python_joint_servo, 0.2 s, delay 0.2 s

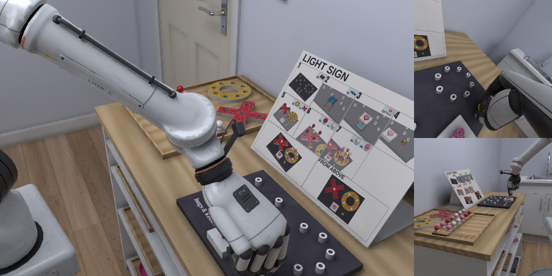R joints 42 3 121 -54 37 62, 416 -410 46, 1 0 -100, 17 -99 0, 7, tips 21 47 176, 23 86 177, 9 64 89, -14 61 79, -31 60 72. Torso joints 386. Base. Camera 51 -742 639, 51 67 -54, 79 -61 0
arm.servo_j([0.735, 0.055, 2.120, -0.935, 0.650, 1.076])
arm.gripper.move(0.007)
arm.move_thumb(0.021, 0.047, 0.176)
arm.move_index(0.023, 0.086, 0.177)
arm.move_middle(0.009, 0.064, 0.089)
arm.move_ring(-0.014, 0.061, 0.079)
arm.move_little(-0.031, 0.060, 0.072)
torso.move(0.386)
base.move(0.000, 0.000, 0.000)

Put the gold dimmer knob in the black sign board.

arm.servo_j([0.735, 0.065, 2.122, -0.943, 0.641, 1.092])
arm.gripper.move(0.000)
arm.move_thumb(0.024, 0.063, 0.171)
arm.move_index(0.025, 0.069, 0.172)
arm.move_middle(0.009, 0.065, 0.089)
arm.move_little(-0.030, 0.060, 0.072)
